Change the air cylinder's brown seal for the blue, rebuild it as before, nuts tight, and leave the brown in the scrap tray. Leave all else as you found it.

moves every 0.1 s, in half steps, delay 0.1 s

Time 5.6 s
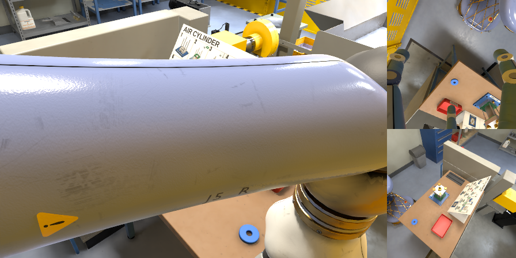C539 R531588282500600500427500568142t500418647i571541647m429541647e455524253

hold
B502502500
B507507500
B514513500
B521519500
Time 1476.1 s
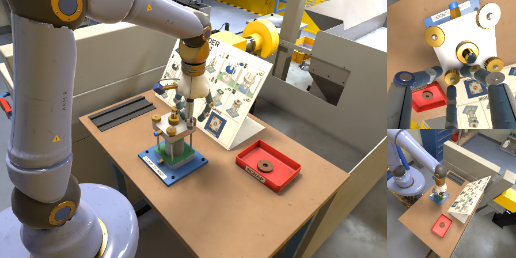C539 R503622404500600500508500600035t500474646i522513647m478513646e454528346

hold
hold
Rt500504500i496497500m504498500
hold
Rt500504500i495497500m504498500
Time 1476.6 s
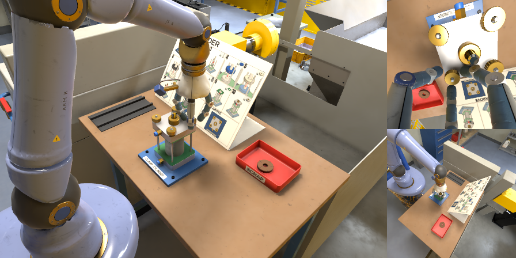C539 R503622404500600500508500600030t500477646i520511647m480512646e454529346

Rt500504500m504498500
Rt500508497i488493494m511493495
Rt500520489i473485482m525485483
Rt500516491i476487485m521487486
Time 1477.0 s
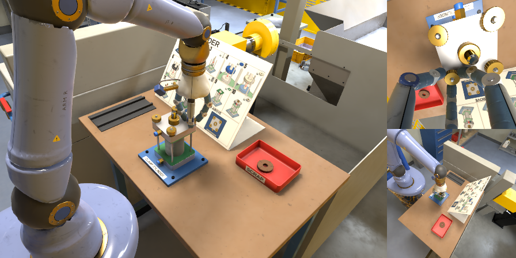C539 R503622404500600500508500600021t500482645i517509646m485509645e455529346

Rt500513493i480489488m517490489
Rt500515492i477486485m520489487
Rt500517491i476485483m522488485
R500498500500508500500i475485483m522487485
R500498500500524500500
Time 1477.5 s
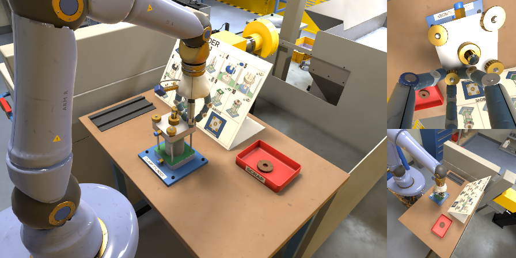C539 R503622404500600500509500600020t500482645i516509646m485509645e455529346

R498498500500536500500m523487485
R500498500500540498500
R500498498500540500500
R498496498500538500500i478486484m520489487
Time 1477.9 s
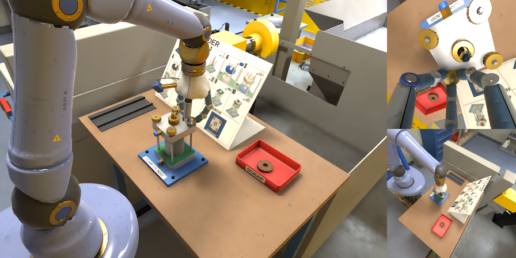C539 R503622404500600500535500594016t500483644i515508645m487507644e454529347

R498496498500538500500t500516491i477485484m521489486
R500496498500540500500t500519489i474484481m523487484
R500496500500540500500t500521488i472482478m526485481
R500496500500538500500t500522486i470482476m526485479
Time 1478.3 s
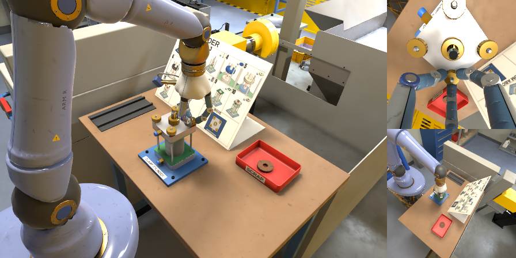C539 R503622404500600500561500579016t500484644i515508645m487508644e454529347

R498496500500538500500t500517490i476485483m521488486
R498496500500540500500t500514493i480487487m516491490
R500496500500540500500t500515492i478486485m518490488
R500496500500538500500t500518490i475484482m522488485
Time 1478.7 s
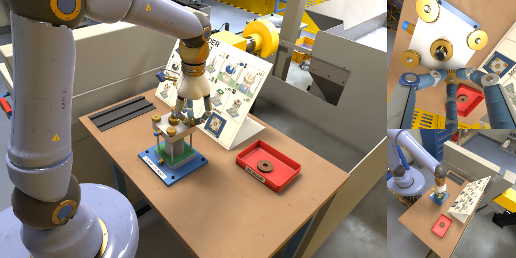C539 R503622404500600500582500558017t500483644i515508645m487508644e454529347

R498496500500528500500t500514492i479487486m517490489
R498496500500514500500i480488487
Rt500514493m516490490
Rt500517491i477486484m519489487
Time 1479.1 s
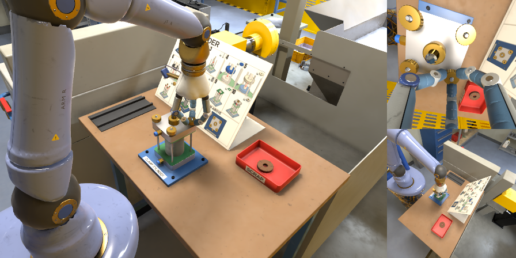C539 R503622404500600500590500543017t500483644i515508645m487508644e453529347

Rt500519489i474484481m522487484
Rt500510495i486491492m512493493
Rt500499500i500500501m500500501
Ri501500500m499500500
Rt500499500i501501500m499501500
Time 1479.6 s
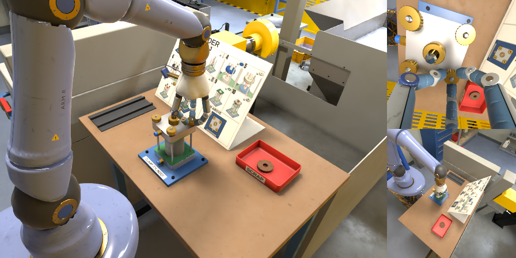C539 R503622404500600500590500543020t500481645i517509646m485509645e453528347

R500498500t500498500i501500499m499501499
Rt500497500i502501499m499501499
Rt500497500i502501499m498501499
Rt500499500
Ri502501500m497501500
Rt500498501i503502501m496502501
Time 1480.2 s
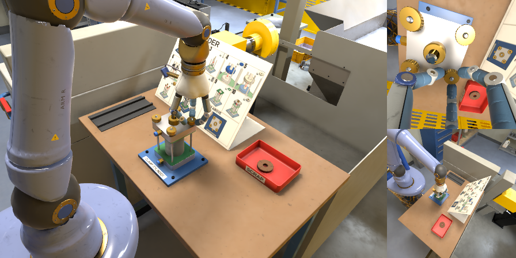C539 R503621404500600500590500543026t500478645i519510645m483510644e453528347

R500500500500480500500t500497501m496502502
R500500500500442500500t500497501i502502501m497502502
R498500500500416500500t500498501m498501501
R498500500500408500500i501501501
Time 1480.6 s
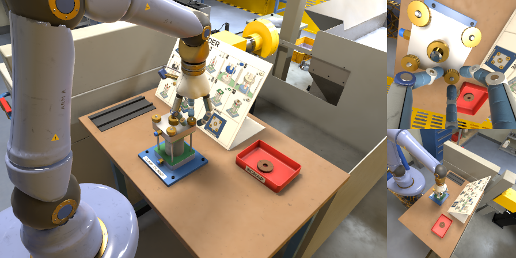C539 R502622404500600500574500567033t500476646i522512646m479512646e454528347

R500500500500408500500
R502500500500408500500t500499500m499500500
R502500500500430500500
R500500500500468500500
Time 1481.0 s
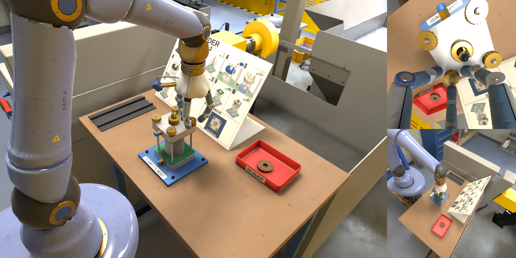C539 R503622404500600500515500599035t500474646i523513647m478513646e454529346

hold
hold
Rt500502500i497499500m502499500
Rt500505500i495497500m504498500
hold
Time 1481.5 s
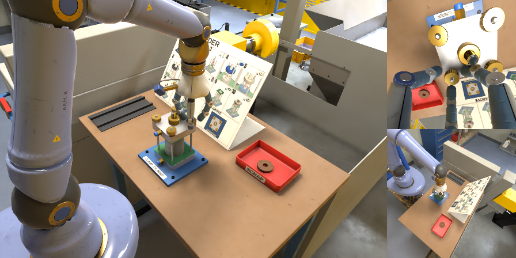C539 R503622404500600500508500600034t500475646i521512647m478512646e454529346

Rt500505500i496497500m504498500
Rt500501500i499499499m501500500
Rt500509496i487493493m512493494
Rt500518491i476486485m523487486
R500498500
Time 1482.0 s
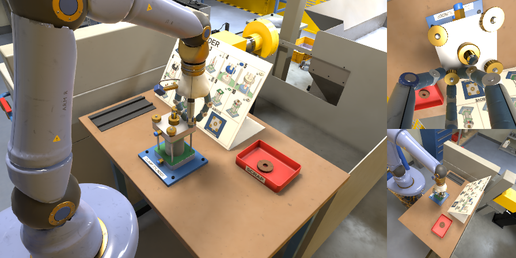C539 R502622404500600500508500600020t500482645i516509645m484509645e455529346

Rt500518490i476486484m523487485
Rt500517491i476487485
R500498498500502500500i477487485m522487486
R500498500500516500500
R500498500500532500500
R500498498500538500500
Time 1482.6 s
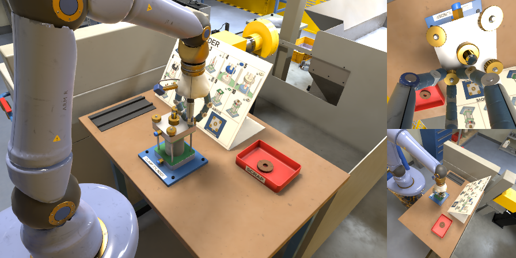C539 R502622404500600500516500599020t500482645i516508645m484509645e454529346

R500498498500540500500
R500498500500540500500i476489485
R500498500500538500500
R500496498500538500500
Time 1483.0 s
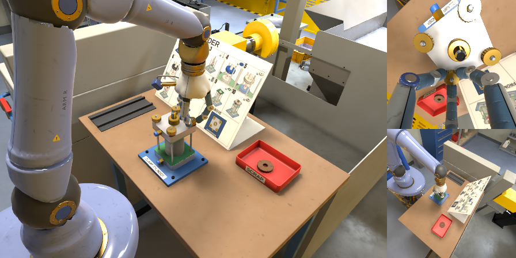C539 R502622404500600500545500589020t500482645i516508645m484509645e454529347

R500496498500540500500
R500496498500540500500i475490485
R500496498500538500500
R500496500500538500500t500517491i473489484m522486485
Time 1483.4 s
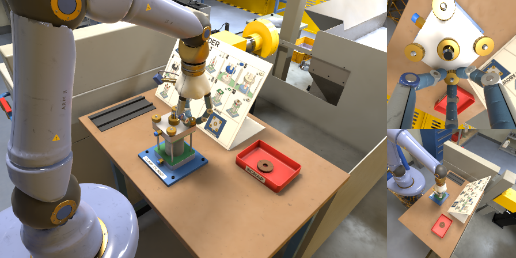C539 R502622404500600500569500572020t500482645i517508646m484510645e454529347

R500496500500540498500t500520489i470488480m525484482
R500496500500540498500t500516492i475491485m520487487
R500496500500536500500
R502496500500522500500t500515492
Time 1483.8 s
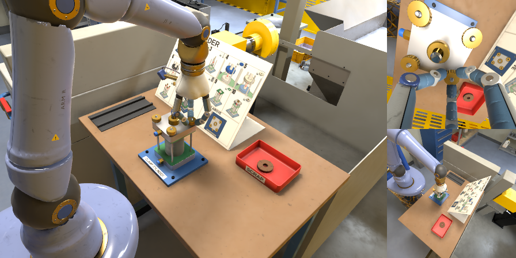C539 R502622404500600500588500548020t500482645i516508646m484509645e453529347

Rt500518491i472490483m523486485
Rt500520489i470488480m525484482
Rt500523487i467487477m528483479
Rt500517491i475489485m522487486
Rt500506497i491496496m508495496
Rt500499500i500501500m500501500
Rt500499500i501501500m499501500
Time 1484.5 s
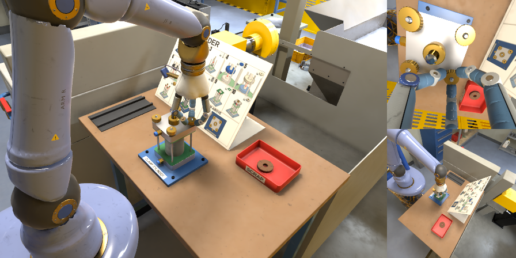C539 R503622404500600500590500543022t500481646i518507646m484509645e453528347

R500498500t500499500i501501500m498501500
Rt500499500i501501500m498501500
Rt500497500i502502500m497502500
Rt500497499
Rt500498500i502502500
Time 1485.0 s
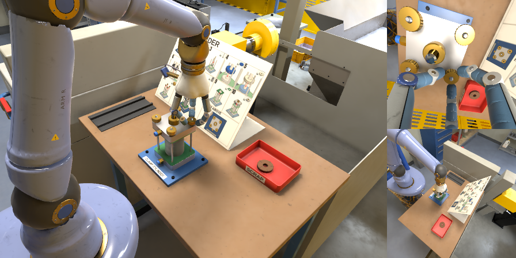C539 R503621404500600500590500543028t500478646i520509646m481511646e453528347

Rt500498500i502502500m498501500
R500498498t500498501i502502500m498501501
R500490498i501502500
R500478498
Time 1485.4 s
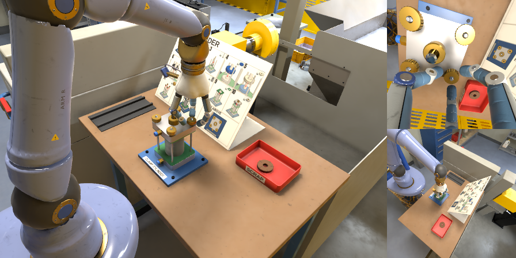C539 R503621404500600500590500543034t500475646i522512646m478513646e453528347

R500466500
R498460500
R490458503
R477460506500502502500
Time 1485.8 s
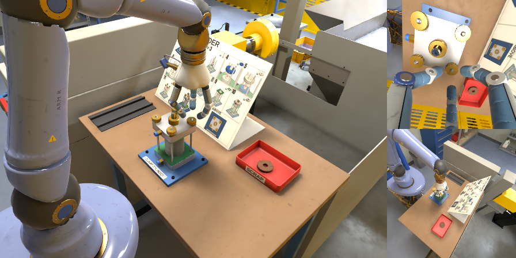C539 R502612404500600500590500543035t500475646i522512646m478513647e451527344

R461474504500506500500t500499500
R447492502500510500500
R441500504500510500500
R441502504500510502500
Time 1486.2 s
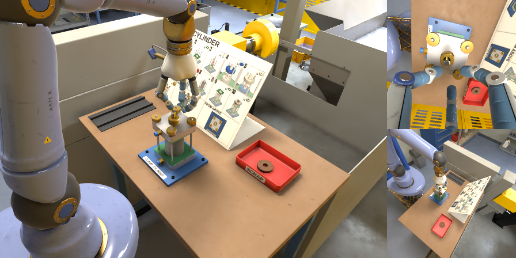C539 R491609405501600500593499537035t500474646i522512646m478513647e446526340

R441500502500510502500
R443502502500510502500
R456518501500508502500
R472536503
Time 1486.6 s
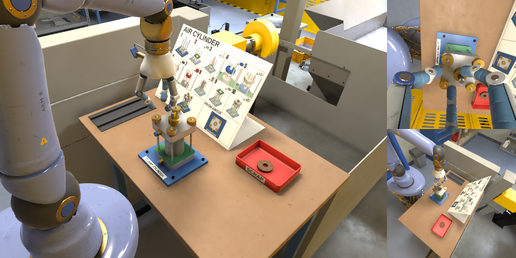C539 R479611406500600500595500531036t500474646i522512646m478513647e443525337

R488542503
R496540500500500500500
R498534498
R500528498
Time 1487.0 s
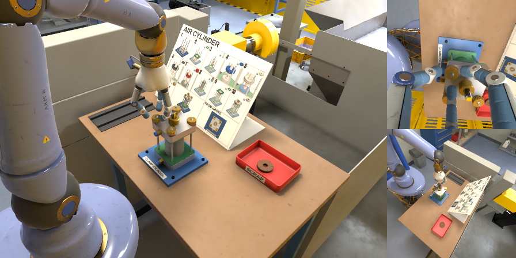C539 R478620406500600500595500530036t500474646i522512646m478513647e444526339

hold
R502504500
R500500500
hold
Rt500502500i498499500m502498500
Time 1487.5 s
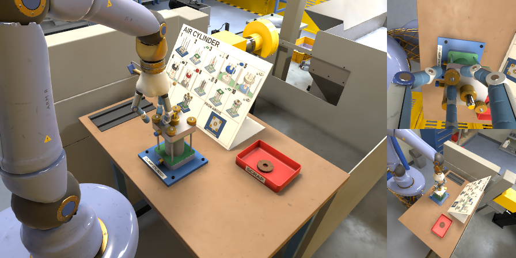C539 R478622406500600500595500530036t500474646i522512646m478513647e444526340

Rt500504500i496498500m504497500
Rt500504500
Rt500504500i496498500m504498500
Rt500504500i497498500
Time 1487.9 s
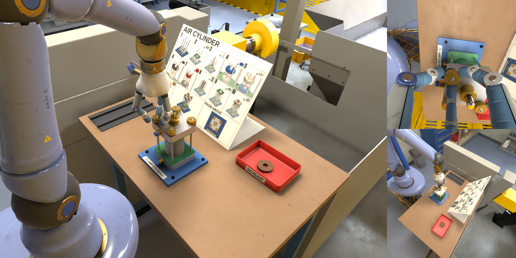C539 R478622406500600500595500530027t500478646i519511646m482510647e444526340

Rt500508497i489494495m511494495
Rt500519490i474486483m525486483
Rt500516491i478487486m522488486
Rt500513493i481489488m518489489
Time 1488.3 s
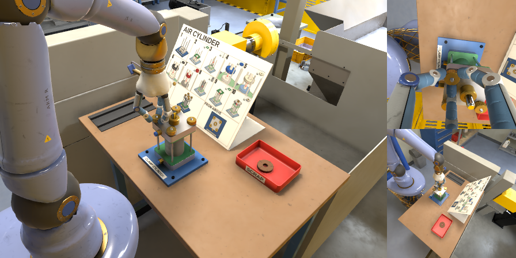C539 R478622406500600500595500530020t500482645i517509646m485509645e444526340

Rt500515492i478487486m520488487
R500498500500502500500t500517491i476486484m522486485
R500498500500514500500i475486483m523486484
R500496500500528500500t500518490
R500496500500534500500
